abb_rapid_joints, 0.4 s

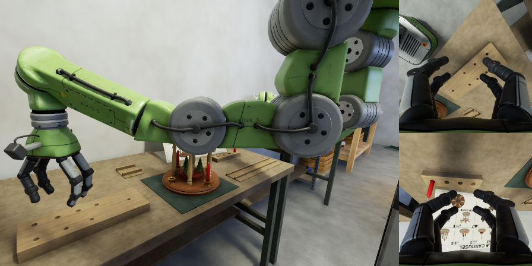R joints 19 -4 33 95 157 114 31, 571 -302 904, 54 8 -84, -13 99 1, 30, tips 18 -23 146, 18 23 147, -18 23 146, -18 -23 146. L joints 41 -1 75 38 122 145 -57, 431 504 921, 0 0 -100, 74 67 0, 63, tips 19 39 146, 18 -39 147, -18 -39 147, -18 38 146. Torso joints 692. Base. Camera -56 556 1160, 71 -67 -22, -68 -73 5
T_ROB_R: MoveAbsJ [19.4,-4.3,32.7,94.6,157.5,113.6,30.7], vmax, fine, tool0;
T_ROB_R: g_MoveTo 29.7;
T_ROB_R: Set_thumb [18.3,-22.6,146.4];
T_ROB_R: Set_index [18.4,23.0,146.6];
T_ROB_R: Set_middle [-18.4,23.3,146.5];
T_ROB_R: Set_ring [-18.4,-23.1,146.3];
T_ROB_L: MoveAbsJ [41.4,-1.3,74.6,37.8,122.4,145.0,-56.6], vmax, fine, tool0;
T_ROB_L: g_MoveTo 62.5;
T_ROB_L: Set_thumb [18.7,39.1,146.2];
T_ROB_L: Set_index [18.4,-39.4,146.9];
T_ROB_L: Set_middle [-18.4,-38.8,146.9];
T_ROB_L: Set_ring [-18.4,38.4,146.1];
Set_torso [692.1];
Set_base [0.0,0.0,0.0];

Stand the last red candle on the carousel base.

T_ROB_R: MoveAbsJ [14.1,0.5,26.5,90.8,143.3,100.5,68.1], vmax, fine, tool0;
T_ROB_R: g_MoveTo 29.6;
T_ROB_R: Set_thumb [18.3,-23.0,146.5];
T_ROB_R: Set_index [18.4,23.1,146.6];
T_ROB_R: Set_ring [-18.4,-23.2,146.5];
T_ROB_L: g_MoveTo 62.4;
T_ROB_L: Set_thumb [18.7,39.5,146.2];
T_ROB_L: Set_index [18.4,-39.3,147.0];
T_ROB_L: Set_middle [-18.4,-38.7,147.0];
T_ROB_L: Set_ring [-18.4,38.7,146.2];
